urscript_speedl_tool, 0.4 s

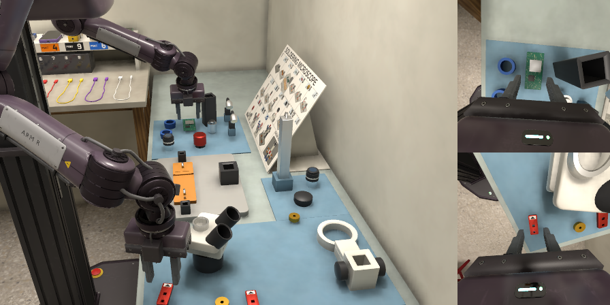R -131 599 583, 0 100 0, 99 0 -14, 40. L -145 600 1334, -4 95 31, 99 0 13, 54. Base. Camera 655, 0 49 87, 100 1 0

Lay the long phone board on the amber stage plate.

speedl(in_tool([0.000, 0.000, 0.000, 0.00, 0.00, 0.00]), a=5) # right
rq_move(161) # right
speedl(in_tool([-0.006, 0.003, 0.023, 0.00, 0.00, 0.00]), a=5) # left
rq_move(130) # left
set_base([0.000, 0.000, 0.000])
